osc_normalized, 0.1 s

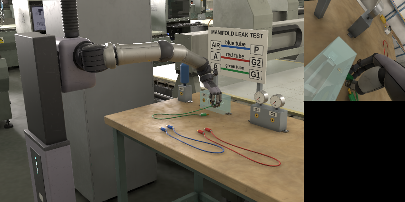R 616 -267 50, 2 8 -100, -13 -99 -8, 7, tips 9 29 104, 20 48 105, 4 48 105, -8 37 47. Base. Camera -571 -1439 569, 55 78 -29, 81 -58 -4

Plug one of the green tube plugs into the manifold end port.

[0.001, -0.001, -0.002, 0.000, 0.000, 0.000, 1.00, 0.000, 0.000, 0.000, 0.000, 0.000, 0.000, 0.000, 0.000, 0.000, 0.000, 0.000, 0.000, 0.000, 0.000, 0.000]
